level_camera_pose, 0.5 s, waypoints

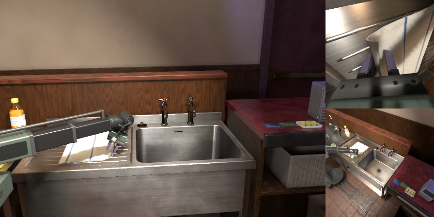R -277 650 1378, -46 89 -3, -89 -46 -7, 30. Base. Camera 966, 0 30 95, 100 1 0
R431663595454589497411454493030 B500500500

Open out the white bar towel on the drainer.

R433662595454589497411454493036
